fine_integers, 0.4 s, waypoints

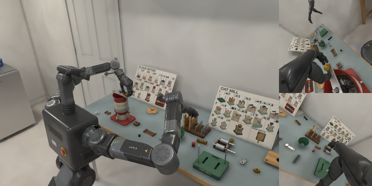R 460 -380 272, 0 0 -100, 100 0 0, 96, tips 13 -27 114, 21 122 114, 4 122 115, -13 123 111, -29 119 91. L 531 155 242, 2 -2 -100, -4 100 -2, 35, tips 15 -22 124, 24 -71 125, 6 -72 126, -10 -40 60, -22 -40 54. Base. Camera -407 -965 991, 61 64 -46, 70 -71 -6
45961,-38043,27171,22160,22258,74,9600,1307,-2743,11373,2134,12156,11412,416,12212,11481,-1256,12274,11145,-2870,11875,9051,53061,15513,24216,-555,31202,-250,3465,1497,-2195,12430,2368,-7148,12516,633,-7172,12571,-984,-4042,5994,-2173,-4046,5376,0,0,0

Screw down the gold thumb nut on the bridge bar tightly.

45971,-38038,27168,22158,22258,73,9600,1505,-2823,11293,2130,12180,11330,422,12211,11478,-1249,12229,11179,-2886,11863,9060,53029,15539,24204,-3007,31069,-194,3661,1509,-1965,12434,2384,-7156,12571,633,-7072,12571,-986,-4049,6347,-2141,-3981,5773,5,9,-1
